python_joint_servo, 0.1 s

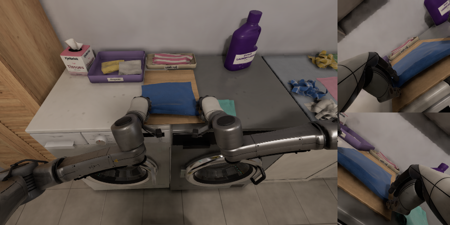R joints 54 55 -92 127 -14 -77 105, 586 -134 34, 46 5 -89, 88 9 46, 16, tips 16 35 134, 25 66 135, 7 67 135, -11 67 132. L joints 30 35 -62 124 -19 -83 74, 583 91 35, 45 -2 -89, -89 4 -45, 16, tips 16 -35 134, 25 -67 136, 6 -67 135, -11 -67 131. Torso joints 707. Base. Head 0 49. Camera 133 0 553, 66 0 -75, 0 -100 0
right.servo_j([0.945, 0.965, -1.607, 2.221, -0.249, -1.349, 1.838])
right.gripper.move(0.016)
right.move_thumb(0.016, 0.035, 0.134)
right.move_index(0.025, 0.066, 0.135)
right.move_middle(0.007, 0.067, 0.135)
right.move_ring(-0.011, 0.067, 0.132)
left.servo_j([0.526, 0.615, -1.082, 2.166, -0.324, -1.446, 1.300])
left.gripper.move(0.016)
left.move_thumb(0.016, -0.035, 0.134)
left.move_index(0.025, -0.067, 0.136)
left.move_middle(0.006, -0.067, 0.135)
left.move_ring(-0.011, -0.067, 0.131)
torso.move(0.707)
base.move(0.000, 0.000, 0.000)
head.move(0.000, 0.851)

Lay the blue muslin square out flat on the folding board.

right.servo_j([0.995, 0.973, -1.591, 2.262, -0.081, -1.356, 1.790])
right.gripper.move(0.021)
right.move_thumb(0.015, 0.031, 0.134)
right.move_index(0.025, 0.070, 0.135)
right.move_middle(0.007, 0.071, 0.135)
right.move_ring(-0.011, 0.071, 0.132)
left.servo_j([0.589, 0.615, -1.043, 2.204, -0.147, -1.538, 1.257])
left.gripper.move(0.019)
left.move_thumb(0.015, -0.032, 0.134)
left.move_index(0.025, -0.070, 0.136)
left.move_middle(0.006, -0.070, 0.135)
left.move_ring(-0.011, -0.070, 0.131)
torso.move(0.706)
